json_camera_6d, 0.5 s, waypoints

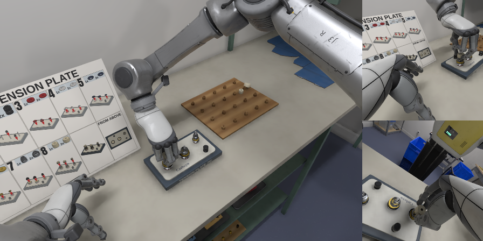R -40 95 671, 4 74 68, 53 56 -64, 20, tips 15 30 134, 26 67 135, 6 66 136, -11 43 71. L -186 201 564, 41 46 79, 32 74 -60, 104, tips 9 10 133, 25 -112 135, 6 -113 135, -11 -113 131. Base. Camera 601, -4 -73 -68
{"right": {"position": [-0.040, 0.095, 0.671], "rotation": [0.848, -0.383, 0.366, 0.528, 0.560, -0.639], "gripper": 0.020, "thumb": [0.015, 0.030, 0.134], "index": [0.026, 0.067, 0.135], "middle": [0.006, 0.066, 0.136], "ring": [-0.011, 0.043, 0.071]}, "left": {"position": [-0.186, 0.201, 0.564], "rotation": [0.855, -0.495, -0.157, 0.317, 0.737, -0.597], "gripper": 0.104, "thumb": [0.009, 0.010, 0.133], "index": [0.025, -0.112, 0.135], "middle": [0.006, -0.113, 0.135], "ring": [-0.011, -0.113, 0.131]}, "base": [0.000, 0.000, 0.000]}

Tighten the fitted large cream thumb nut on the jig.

{"right": {"position": [-0.040, 0.095, 0.671], "rotation": [0.928, -0.281, 0.244, 0.370, 0.623, -0.690], "gripper": 0.004, "thumb": [0.016, 0.037, 0.133], "index": [0.025, 0.063, 0.134], "middle": [0.006, 0.061, 0.134], "ring": [-0.011, 0.043, 0.068]}, "left": {"position": [-0.186, 0.201, 0.564], "rotation": [0.856, -0.494, -0.155, 0.317, 0.736, -0.598], "gripper": 0.104, "thumb": [0.009, 0.010, 0.133], "index": [0.025, -0.112, 0.135], "middle": [0.006, -0.113, 0.135], "ring": [-0.011, -0.113, 0.131]}, "base": [0.000, 0.000, 0.001]}
